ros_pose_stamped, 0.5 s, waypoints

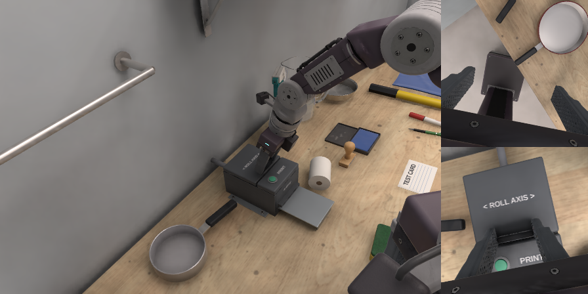R 427 -596 121, 24 -24 -94, -71 -71 0, 50. L 407 -19 420, 0 0 -100, 0 -100 0, 110. Camera 547 62 740, -1 -77 -64, -99 10 -11
right_pose: {position: {x: 0.4266, y: -0.5957, z: 0.1212}, orientation: {x: 0.911, y: -0.376, z: 0.159, w: 0.064}}
right_gripper: {position: 0.0497}
left_pose: {position: {x: 0.4070, y: -0.0193, z: 0.4202}, orientation: {x: -1.000, y: -0.001, z: 0.000, w: 0.001}}
left_gripper: {position: 0.1100}

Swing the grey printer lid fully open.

right_pose: {position: {x: 0.4305, y: -0.5986, z: 0.1359}, orientation: {x: 0.910, y: -0.376, z: 0.162, w: 0.066}}
right_gripper: {position: 0.0468}
left_pose: {position: {x: 0.4067, y: -0.0191, z: 0.4204}, orientation: {x: -1.000, y: -0.001, z: 0.000, w: 0.001}}
